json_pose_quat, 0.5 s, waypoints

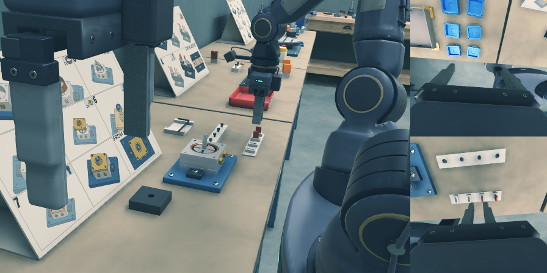R 292 -379 71, 0 0 -100, 1 -100 0, 21. L 302 385 284, 0 0 -100, 0 -100 0, 110. Base. Camera 167 624 402, 23 -90 -36, -96 -27 7
{"right": {"position": [0.292, -0.379, 0.071], "rotation": [0.002, -1.000, -0.005, -0.001], "gripper": 0.021}, "left": {"position": [0.302, 0.385, 0.284], "rotation": [0.000, 1.000, 0.000, -0.001], "gripper": 0.110}, "base": [0.000, 0.000, 0.000]}

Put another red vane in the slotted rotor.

{"right": {"position": [0.289, -0.386, 0.056], "rotation": [0.000, -1.000, -0.005, 0.003], "gripper": 0.016}, "left": {"position": [0.303, 0.385, 0.284]}}
